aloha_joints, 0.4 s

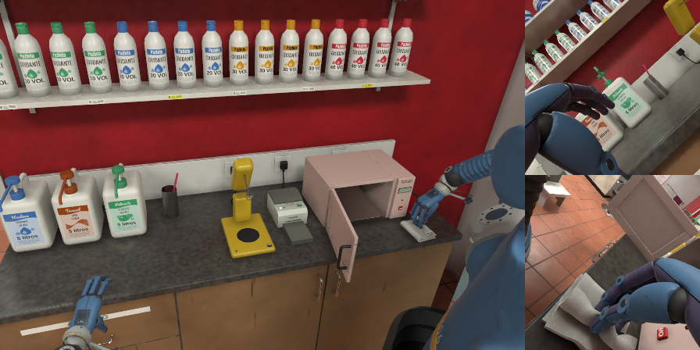R joints 51 117 -101 95 -13 55 58, 197 -833 898, 9 11 -99, 62 77 14, 5, tips 15 27 144, 23 46 143, 6 47 143, -11 42 138. L joints 40 20 -25 66 109 -45 -76, 938 119 926, 42 -64 -65, -35 54 -76, 116, tips 15 27 139, 23 -111 142, 6 -111 142, -10 -112 137. Torso joints 474. Camera 176 569 1821, 42 -76 -50, -87 -49 3
[0.700, 0.346, -0.439, 1.146, 1.898, -0.788, -1.328, 1.00, 0.015, 0.027, 0.139, 0.023, -0.111, 0.142, 0.006, -0.111, 0.142, -0.010, -0.112, 0.137, 0.898, 2.035, -1.755, 1.655, -0.231, 0.958, 1.011, 0.04, 0.015, 0.027, 0.144, 0.023, 0.046, 0.143, 0.006, 0.047, 0.143, -0.011, 0.042, 0.138, 0.474]

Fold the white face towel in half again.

[0.700, 0.346, -0.439, 1.146, 1.898, -0.787, -1.328, 1.00, 0.015, 0.027, 0.139, 0.023, -0.111, 0.142, 0.006, -0.111, 0.142, -0.010, -0.112, 0.137, 0.898, 2.034, -1.756, 1.654, -0.231, 0.957, 1.009, 0.03, 0.015, 0.026, 0.144, 0.023, 0.054, 0.142, 0.006, 0.056, 0.142, -0.011, 0.056, 0.139, 0.474]
